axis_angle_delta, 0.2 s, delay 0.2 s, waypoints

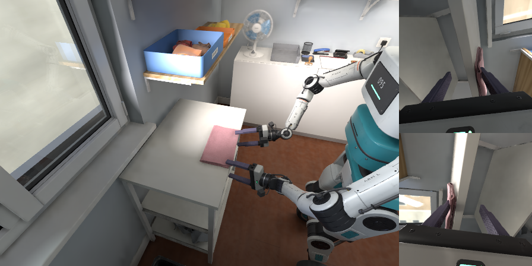R 583 -121 753, 95 21 -24, -23 -5 -97, 85. L 575 112 752, 94 -24 -24, 23 -6 97, 84. Base. Camera 485 739 1545, 28 -70 -66, -94 -35 -2

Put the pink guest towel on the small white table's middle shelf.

right position: -0.4 0.0 0.6; rotation: -0.26 0.94 -0.20 0.2; gripper: 8.4
left position: -0.3 0.0 0.4; rotation: 0.00 0.00 1.00 0.5; gripper: 8.4
base: 0.0 0.0 0.0
